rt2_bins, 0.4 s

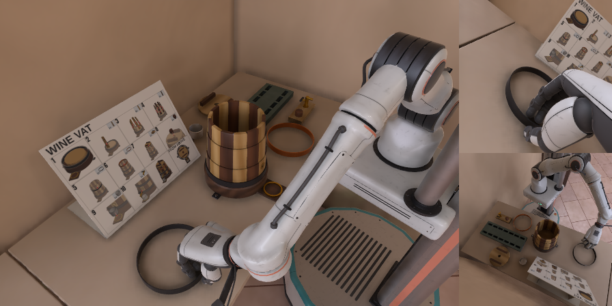R 241 671 784, 9 2 -100, 98 17 9, 16, tips 22 48 176, 33 86 178, 9 86 178, -15 57 93, -30 55 84. Camera -69 865 1533, 53 -51 -68, -69 -72 0

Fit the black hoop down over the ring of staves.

0 128 128 128 128 128 128 255 130 145 122 127 121 126 127 120 125 128 128 125 128 128 126
